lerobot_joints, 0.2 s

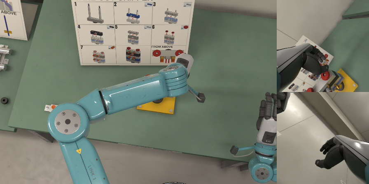R joints 40 49 -88 125 -81 -97 98, 450 -213 1026, 97 -19 -17, 17 -3 99, 33, tips 15 23 124, 21 71 125, 4 71 125. L joints 103 29 -97 102 63 -63 59, 542 54 1027, 0 0 -100, -93 37 0, 21, tips 16 -34 122, 20 -71 126, 4 -70 125. Torso joints 316. Base. Camera 176 212 1960, 32 -2 -95, -3 -100 1
{"right_j1.pos": 40.1, "right_j2.pos": 49.2, "right_j3.pos": -88.3, "right_j4.pos": 125.2, "right_j5.pos": -81.2, "right_j6.pos": -96.8, "right_j7.pos": 98.5, "right_grip.pos": 35, "right_thumb_x.pos": 15.3, "right_thumb_y.pos": 22.7, "right_thumb_z.pos": 124.1, "right_index_x.pos": 21.1, "right_index_y.pos": 71.3, "right_index_z.pos": 125.5, "right_middle_x.pos": 3.6, "right_middle_y.pos": 70.6, "right_middle_z.pos": 125.2, "left_j1.pos": 103.1, "left_j2.pos": 29.3, "left_j3.pos": -96.6, "left_j4.pos": 102.0, "left_j5.pos": 63.3, "left_j6.pos": -63.5, "left_j7.pos": 59.4, "left_grip.pos": 22, "left_thumb_x.pos": 15.5, "left_thumb_y.pos": -34.1, "left_thumb_z.pos": 122.3, "left_index_x.pos": 20.4, "left_index_y.pos": -70.9, "left_index_z.pos": 125.8, "left_middle_x.pos": 4.1, "left_middle_y.pos": -70.2, "left_middle_z.pos": 125.0, "t1.pos": 315.8, "forward.pos": 0.0, "left.pos": 0.0, "turn_left.pos": 0.0}

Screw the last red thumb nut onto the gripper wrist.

{"right_j1.pos": 40.1, "right_j2.pos": 49.1, "right_j3.pos": -88.4, "right_j4.pos": 125.3, "right_j5.pos": -81.2, "right_j6.pos": -96.8, "right_j7.pos": 98.3, "right_grip.pos": 35, "right_thumb_x.pos": 15.0, "right_thumb_y.pos": 22.2, "right_thumb_z.pos": 124.2, "right_index_x.pos": 21.1, "right_index_y.pos": 71.4, "right_index_z.pos": 125.4, "right_middle_x.pos": 3.7, "right_middle_y.pos": 70.7, "right_middle_z.pos": 125.1, "left_j1.pos": 103.4, "left_j2.pos": 30.8, "left_j3.pos": -96.9, "left_j4.pos": 106.9, "left_j5.pos": 59.8, "left_j6.pos": -69.1, "left_j7.pos": 69.6, "left_grip.pos": 32, "left_thumb_x.pos": 19.0, "left_thumb_y.pos": -23.8, "left_thumb_z.pos": 124.3, "left_index_x.pos": 20.5, "left_index_y.pos": -70.1, "left_index_z.pos": 125.8, "left_middle_x.pos": 4.1, "left_middle_y.pos": -70.2, "left_middle_z.pos": 125.0, "t1.pos": 315.7, "forward.pos": -0.1, "left.pos": 0.2, "turn_left.pos": 0.0}
